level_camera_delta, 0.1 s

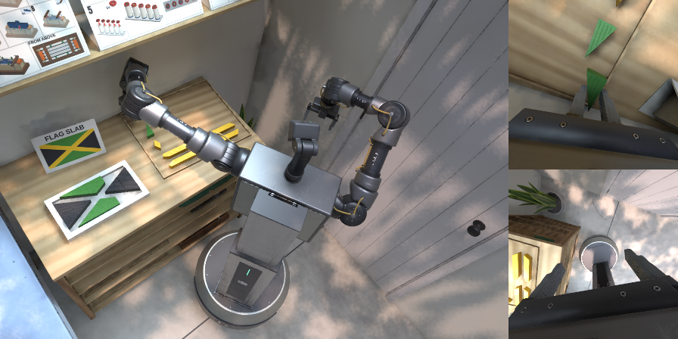R 517 1300 1095, 0 100 0, 93 0 -36, 110. L -309 1482 1183, 0 100 0, -66 0 -75, 24. Base. Camera 1574, 15 84 53, 98 -17 0

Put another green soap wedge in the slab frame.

R500500500500500500500 L501499466499517500497 B500500500
